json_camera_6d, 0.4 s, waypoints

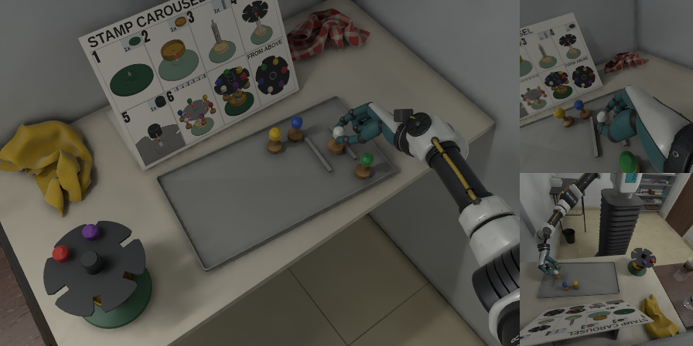R 173 -86 1005, -78 29 56, 5 -85 52, 9, tips 15 30 124, 15 65 125, 6 44 70, -10 40 61, -21 40 55. Base. Camera 885, 2 -52 -85
{"arm": {"position": [0.173, -0.086, 1.005], "rotation": [-0.629, -0.432, -0.646, 0.054, -0.853, 0.519], "gripper": 0.009, "thumb": [0.015, 0.030, 0.124], "index": [0.015, 0.065, 0.125], "middle": [0.006, 0.044, 0.070], "ring": [-0.010, 0.040, 0.061], "little": [-0.021, 0.040, 0.055]}, "base": [0.000, 0.000, 0.000]}

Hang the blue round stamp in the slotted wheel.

{"arm": {"position": [0.173, -0.094, 0.991], "rotation": [-0.629, -0.432, -0.646, 0.053, -0.853, 0.519], "gripper": 0.000, "thumb": [0.017, 0.045, 0.119], "index": [0.018, 0.050, 0.121], "middle": [0.006, 0.044, 0.065], "ring": [-0.010, 0.040, 0.058], "little": [-0.021, 0.041, 0.052]}, "base": [0.000, 0.000, 0.000]}
